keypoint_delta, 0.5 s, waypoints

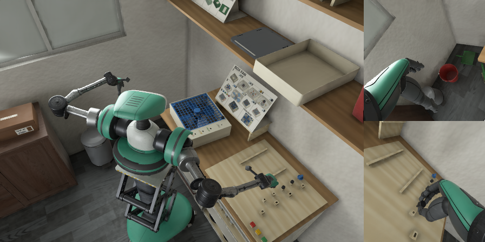R 463 1333 701, 1 100 0, 78 -1 62, 12, tips 15 32 124, 24 59 125, 6 59 125, -10 41 56, -22 41 51. L -426 1175 1338, 0 100 0, 0 0 -100, 96, tips 15 12 123, 21 -106 124, 4 -106 125, -13 -107 122, -28 -104 102. Base. Camera 2271, 0 74 67, 100 1 0

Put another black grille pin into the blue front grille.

R408482601518499499479500498t501514496i499494498m500493497r500502499l500500500 L500500500 B500500500
